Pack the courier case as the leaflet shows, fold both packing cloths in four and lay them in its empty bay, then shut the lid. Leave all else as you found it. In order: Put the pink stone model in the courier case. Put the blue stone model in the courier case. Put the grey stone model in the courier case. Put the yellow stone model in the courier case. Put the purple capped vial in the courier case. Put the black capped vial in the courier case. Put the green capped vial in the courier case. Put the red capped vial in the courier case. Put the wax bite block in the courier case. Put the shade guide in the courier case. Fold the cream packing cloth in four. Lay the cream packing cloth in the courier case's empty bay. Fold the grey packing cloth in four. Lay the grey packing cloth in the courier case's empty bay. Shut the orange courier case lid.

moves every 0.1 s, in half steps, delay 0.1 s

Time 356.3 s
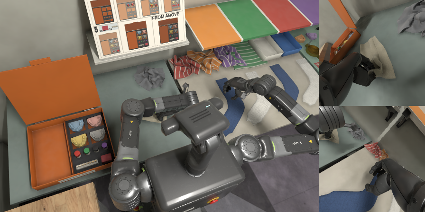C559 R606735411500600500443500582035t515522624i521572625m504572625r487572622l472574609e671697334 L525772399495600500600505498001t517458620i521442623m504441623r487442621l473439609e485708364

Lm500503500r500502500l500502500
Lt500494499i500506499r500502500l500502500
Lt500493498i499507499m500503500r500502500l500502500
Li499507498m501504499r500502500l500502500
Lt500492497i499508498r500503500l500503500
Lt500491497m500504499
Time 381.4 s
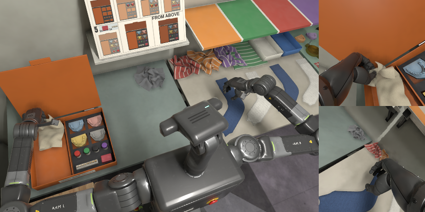C559 R606734411500600500443500582035t515522624i521572625m504572625r487572622l472574609e671697333 L380746370494599516535517408000t518458622i522443626m504447624r487450621l473449609e406698263

L498526494496504500500
L499526492496504500500
L501524490496504498500
L501520488496504498500
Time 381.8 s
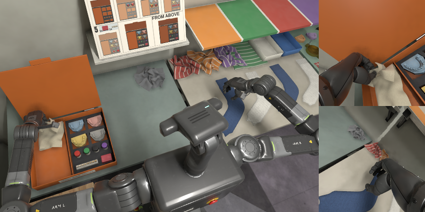C559 R606734411500600500443500582035t515522624i521572625m504572625r487572622l472574609e671697333 L380751368494599513533514407000t518458622i522443626m504447624r487450621l473449609e406698263

L501518484496502498500
L503516482494502498500
L505514482494504498500
L505512480494504500500
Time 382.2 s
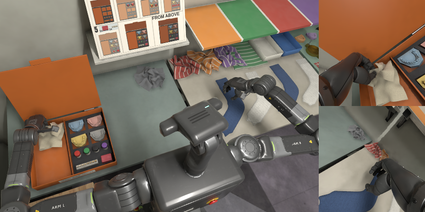C559 R606734411500600500443500582035t515522624i521572625m504572625r487572622l472574609e671697333 L381755365496599510531511406000t518458622i522443626m504447624r487450621l473449609e406697262

L505512480492502499500
L505514480492502497500
L507514478492502497500
L505512478492502497500
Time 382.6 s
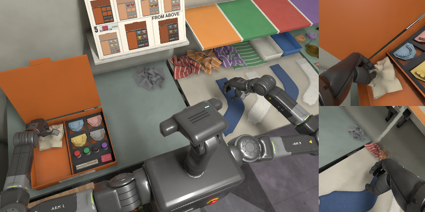C559 R606734411500600500443500582035t515522624i521572625m504572625r487572622l472574609e671697333 L382758360498600505529506404000t518458622i522443626m504447624r487450621l473449609e407695260

L505512478492502497500
L505512480494502498500
L505506488496502498500
hold
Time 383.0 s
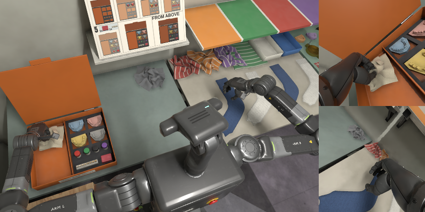C559 R606734411500600500443500582035t515522624i521572625m504572625r487572622l472574609e671697333 L383761355499600500528500404000t518458622i522443626m504447624r487450621l473449609e407693259

hold
hold
L500506502
L500512502
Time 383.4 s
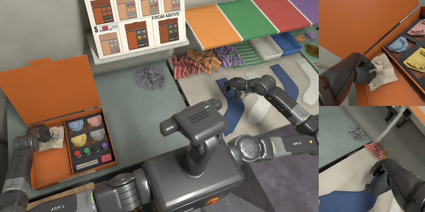C559 R606734411500600500443500582035t515522624i521572625m504572625r487572622l472574609e671697333 L383761355500600500527500404000t518458622i522443626m504447624r487450621l473449609e407693258

L500518500500502500500
L500518500
L502518500
L502516500
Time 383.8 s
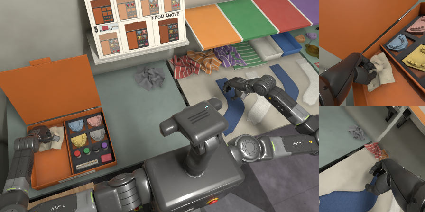C559 R606734411500600500443500582035t515522624i521572625m504572625r487572622l472574609e671697333 L383765355500600500526500404000t518458622i522443626m504447624r487450621l473449609e407694259

L500516500500502500500
L500516500
hold
L500502502
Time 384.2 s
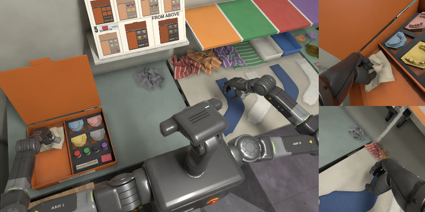C559 R606734411500600500443500582035t515522624i521572625m504572625r487572622l472574609e671697333 L384768354500600500525500403000t518458622i522443626m504447624r487450621l473449609e407695260

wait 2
Lt499492497i499508497m500500499r500497501l499497500
Lt498507501i499495500m500489502r500490501l498487502
Lt498524502i500481500m500478501r499473501l498477501
Lt498530502i500478500m500474501r500470500l500475500
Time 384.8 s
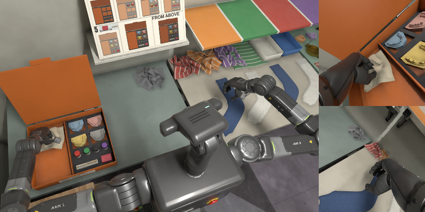C559 R606734411500600500443500582035t515522624i521572625m504572625r487572622l472574609e671697333 L384768354500600500525500403000t517458622i521443625m504445624r487447622l472445610e407695260

Lt499525501i500480500r500479499
Lt499512500m500490500r501491499l501488499
Lt500504500l501494499
Li500499500m500499500l501496499
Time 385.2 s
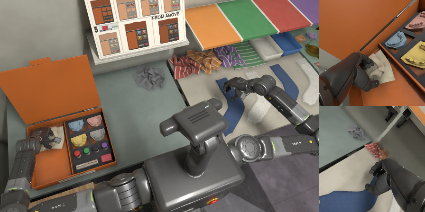C559 R606734411500600500443500582035t515522624i521572625m504572625r487572622l472574609e671697333 L384768354500600500525500403052t515487624i521420626m504420625r487419622l471420610e407695260

hold
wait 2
L498498502
hold
L500498502
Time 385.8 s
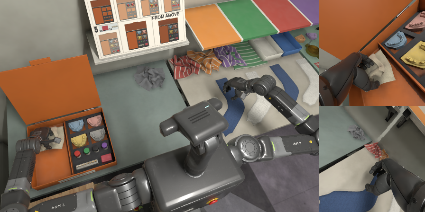C559 R606734411500600500443500582035t515522624i521572625m504572625r487572622l472574609e671697333 L383768354500600500525500403054t515488624i521419625m504419625r488419622l472416609e407695260

hold
L502498500
hold
L500498500
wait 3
